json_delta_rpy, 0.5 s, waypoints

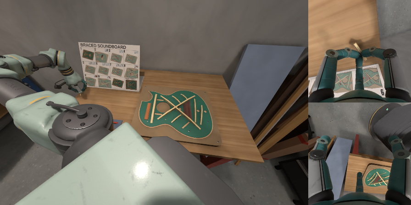R 332 -299 220, 0 0 -100, -35 94 0, 142, tips 0 -82 147, 71 41 147, -71 41 147. L 88 762 38, -1 0 -100, -77 64 0, 4, tips 0 13 134, 8 -5 132, -7 -5 132. Base. Head 45 50. Camera 77 56 529, 45 45 -77, 71 -71 0

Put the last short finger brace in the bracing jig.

{"right": {"position": {"x": 0.2, "y": 0.3, "z": 0.0}, "index": {"index_x": 0.0, "index_y": -0.1, "index_z": 0.0}, "middle": {"middle_x": 0.0, "middle_y": -0.1, "middle_z": 0.0}}, "left": {"position": {"x": 15.4, "y": -34.2, "z": 39.5}, "rotation": {"roll": 0.7, "pitch": -0.7, "yaw": -3.1}, "grip": 0.00, "thumb": {"thumb_x": 0.0, "thumb_y": -4.5, "thumb_z": -2.7}, "index": {"index_x": -2.9, "index_y": 2.9, "index_z": -2.7}, "middle": {"middle_x": 2.0, "middle_y": 2.2, "middle_z": -2.1}}, "base": {"forward": 0.0, "left": 0.1, "turn_left": 0.0}}
